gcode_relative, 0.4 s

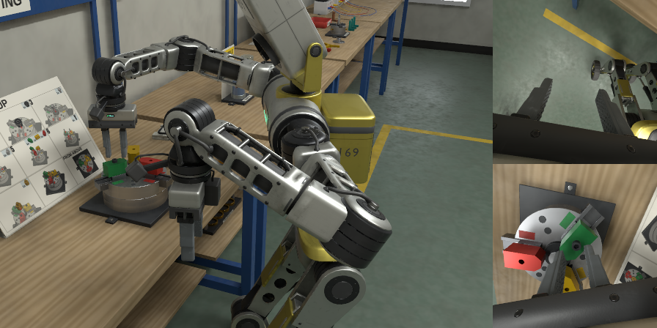R 478 -90 153, -1 -1 -100, 100 1 -1, 27. L 260 420 222, 0 0 -100, -13 -99 0, 62. Base. Camera 210 1190 725, -4 -90 -43, -100 4 2

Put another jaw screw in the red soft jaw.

T1 G91 G1 X-32.2 Y-71.4 Z8.7 A0.3 B-0.1 C28.2 S32.1
